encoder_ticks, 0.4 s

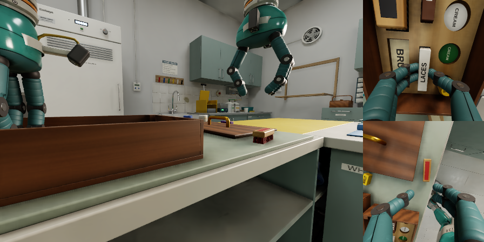R joints 128 80 -72 112 -68 99 24, 455 -211 987, 0 0 -100, -77 -64 0, 37, tips 0 -28 146, 12 26 146, -12 26 146. L joints 113 76 -63 132 -74 94 -72, 380 169 904, 0 0 -100, -91 -41 0, 15, tips 0 16 145, 12 -16 147, -12 -16 146. Torso joints 356. Base. Camera 182 -13 942, 99 -14 -9, -14 -99 0
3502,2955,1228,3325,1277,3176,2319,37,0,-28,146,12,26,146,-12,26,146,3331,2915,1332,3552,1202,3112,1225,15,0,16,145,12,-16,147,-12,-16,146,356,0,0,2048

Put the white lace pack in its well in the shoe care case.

3502,2955,1228,3325,1277,3176,2319,36,0,-27,146,12,26,146,-12,26,146,3323,2914,1329,3555,1192,3107,1226,0,0,5,141,12,-7,144,-12,-8,144,356,0,0,2048
